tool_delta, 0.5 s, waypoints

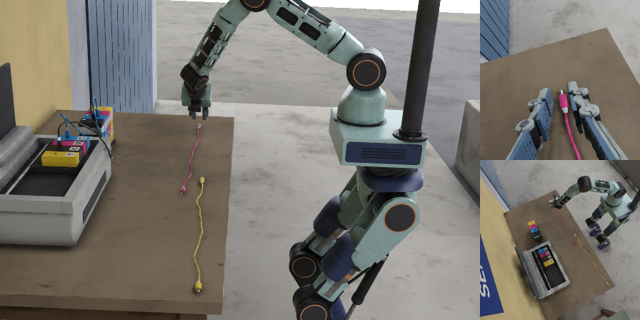R -113 681 2125, 2 67 74, 100 0 -2, 24. Base. Camera 737, 2 37 93, 100 -4 0

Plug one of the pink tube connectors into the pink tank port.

R493499510501500500500 B500500500
